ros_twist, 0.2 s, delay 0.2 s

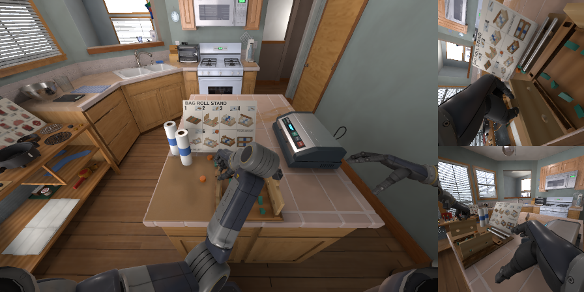R 429 -500 1123, -2 77 -64, 84 36 41, 96, tips 15 -12 123, 20 103 125, 4 106 125, -13 106 122, -29 104 102. L 456 -9 1099, 0 48 -87, -100 3 2, 10, tips 14 -28 124, 16 -62 125, 7 -45 62, -10 -43 56, -22 -42 51. Base. Head 0 41. Camera 117 -4 1532, 75 0 -66, 0 -100 0

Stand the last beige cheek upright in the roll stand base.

right_twist: {linear: {x: 0.000, y: 0.000, z: 0.000}, angular: {x: 0.00, y: 0.00, z: 0.00}}
right_gripper: {position: 0.096}
right_thumb: {thumb_x: 0.000, thumb_y: 0.000, thumb_z: 0.000}
right_index: {index_x: 0.000, index_y: 0.000, index_z: 0.000}
right_middle: {middle_x: 0.000, middle_y: 0.000, middle_z: 0.000}
right_ring: {ring_x: 0.000, ring_y: 0.000, ring_z: 0.000}
right_little: {little_x: 0.000, little_y: 0.000, little_z: 0.000}
left_twist: {linear: {x: 0.000, y: 0.000, z: 0.000}, angular: {x: 0.00, y: 0.00, z: 0.00}}
left_gripper: {position: 0.000}
left_thumb: {thumb_x: 0.000, thumb_y: 0.000, thumb_z: 0.000}
left_index: {index_x: 0.000, index_y: 0.000, index_z: 0.000}
left_middle: {middle_x: 0.000, middle_y: 0.000, middle_z: 0.000}
left_ring: {ring_x: 0.000, ring_y: 0.000, ring_z: 0.000}
left_little: {little_x: 0.000, little_y: 0.000, little_z: 0.000}
cmd_vel: {linear: {x: 0.000, y: 0.000}, angular: {z: 0.00}}
head: {pan: 0.00, tilt: 0.00}
